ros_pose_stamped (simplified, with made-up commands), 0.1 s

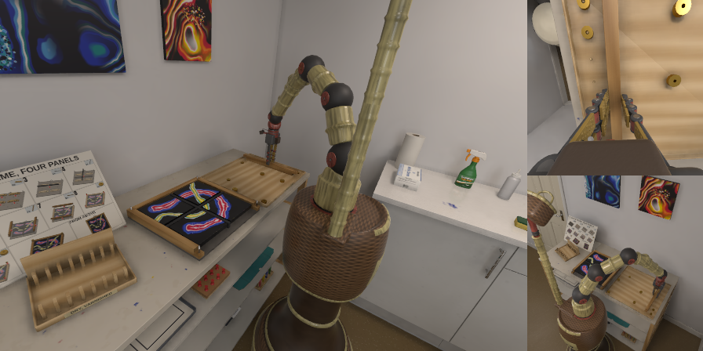R 534 -399 906, 0 1 -100, 2 100 1, 24. Base. Camera -106 883 1515, 41 -79 -45, -86 -51 10
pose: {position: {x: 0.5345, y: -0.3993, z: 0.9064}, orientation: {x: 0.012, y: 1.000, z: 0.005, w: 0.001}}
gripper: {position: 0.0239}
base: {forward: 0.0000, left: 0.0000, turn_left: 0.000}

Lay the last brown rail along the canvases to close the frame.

pose: {position: {x: 0.5344, y: -0.3995, z: 0.9064}, orientation: {x: 0.012, y: 1.000, z: 0.004, w: 0.002}}
gripper: {position: 0.0109}
base: {forward: 0.0000, left: -0.0001, turn_left: 0.000}
